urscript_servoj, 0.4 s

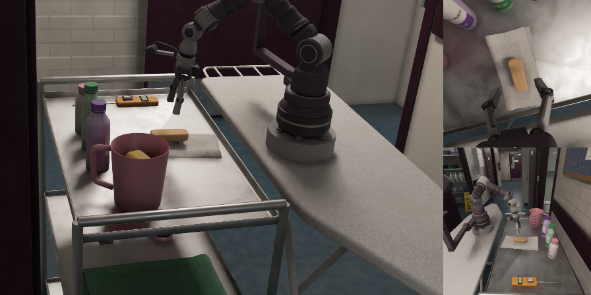R joints 48 47 41 94 31 32 -36, 298 -118 960, 18 -1 -98, -7 -100 0, 65. Camera 759 1489 1677, -31 -84 -44, -95 30 9
servoj([0.8342, 0.8200, 0.7154, 1.6413, 0.5380, 0.5561, -0.6269])
rq_move(76)

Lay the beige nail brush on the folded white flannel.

servoj([0.8629, 0.6693, 0.7482, 1.6221, 0.5465, 0.7269, -0.6283])
